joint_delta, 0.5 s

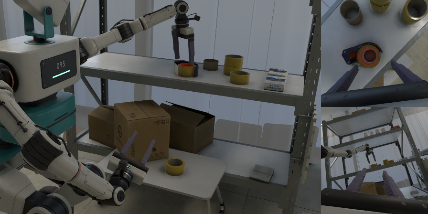R joints 69 22 -126 75 -128 -70 -138, 428 76 616, 0 94 34, 92 13 -36, 59. L joints 127 78 -101 50 76 -106 21, 371 725 769, 9 11 -99, 79 -61 0, 117. Torso joints 35. Camera 897 -1052 1199, -32 88 -35, 94 35 3

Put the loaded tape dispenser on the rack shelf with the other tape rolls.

R500500500500500500500500 L510549546726528418674503
